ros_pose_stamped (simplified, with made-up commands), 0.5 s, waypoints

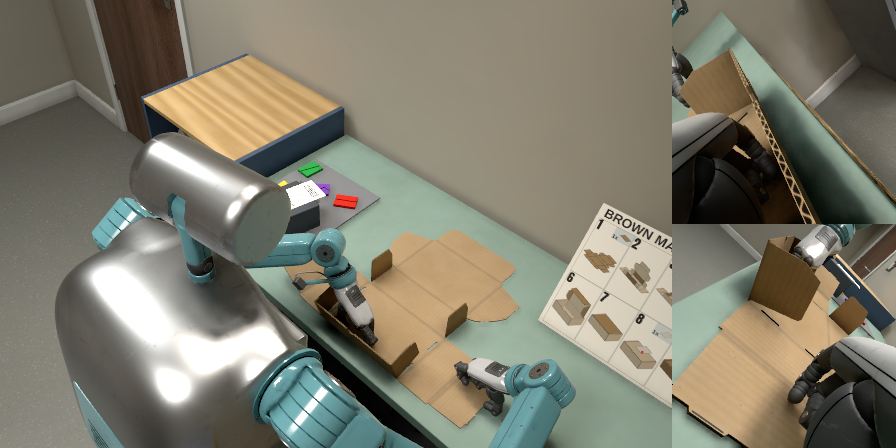R 471 -247 2, 2 14 -99, 9 99 14, 30, tips 16 15 108, 16 76 107, 6 44 74. L 401 32 -3, 0 4 -100, -2 100 4, 24, tips 15 -20 106, 17 -75 105, 6 -43 73. Base. Camera -238 -596 1146, 50 54 -67, 73 -68 0
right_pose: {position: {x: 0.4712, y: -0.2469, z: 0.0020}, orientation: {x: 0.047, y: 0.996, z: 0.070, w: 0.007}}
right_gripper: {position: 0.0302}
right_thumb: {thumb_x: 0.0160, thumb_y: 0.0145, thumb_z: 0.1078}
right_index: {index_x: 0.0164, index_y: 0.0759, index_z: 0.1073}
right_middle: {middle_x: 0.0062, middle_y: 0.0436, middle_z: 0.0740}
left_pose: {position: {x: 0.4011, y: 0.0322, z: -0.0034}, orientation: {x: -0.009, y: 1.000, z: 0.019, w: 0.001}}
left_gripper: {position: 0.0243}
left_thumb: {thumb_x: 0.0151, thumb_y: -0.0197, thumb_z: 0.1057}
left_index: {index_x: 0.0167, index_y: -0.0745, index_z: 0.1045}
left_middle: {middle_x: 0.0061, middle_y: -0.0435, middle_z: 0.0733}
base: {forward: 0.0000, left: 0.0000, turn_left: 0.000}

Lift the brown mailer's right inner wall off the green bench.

right_pose: {position: {x: 0.4718, y: -0.2320, z: 0.0458}, orientation: {x: 0.048, y: 0.992, z: 0.120, w: 0.007}}
right_gripper: {position: 0.0235}
right_thumb: {thumb_x: 0.0159, thumb_y: 0.0209, thumb_z: 0.1047}
right_index: {index_x: 0.0162, index_y: 0.0758, index_z: 0.1071}
right_middle: {middle_x: 0.0062, middle_y: 0.0436, middle_z: 0.0735}
left_pose: {position: {x: 0.3985, y: 0.0351, z: -0.0179}, orientation: {x: -0.009, y: 1.000, z: 0.025, w: -0.005}}
left_gripper: {position: 0.0261}
left_thumb: {thumb_x: 0.0162, thumb_y: -0.0191, thumb_z: 0.1065}
left_index: {index_x: 0.0158, index_y: -0.0764, index_z: 0.1074}
left_middle: {middle_x: 0.0061, middle_y: -0.0435, middle_z: 0.0734}
base: {forward: 0.0000, left: 0.0007, turn_left: 0.000}
